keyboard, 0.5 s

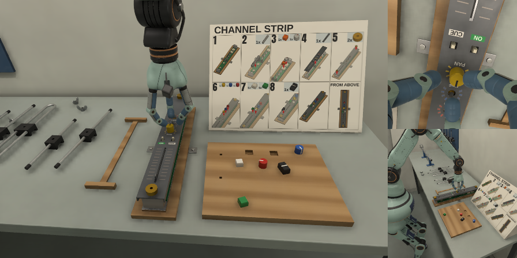R -72 322 531, 0 100 0, -92 0 39, 28, tips 0 -22 147, 18 11 147, -19 11 147. Base. Camera 404, -3 56 83, 100 5 0

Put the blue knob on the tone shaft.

> d38 r4 s6 e20 z2
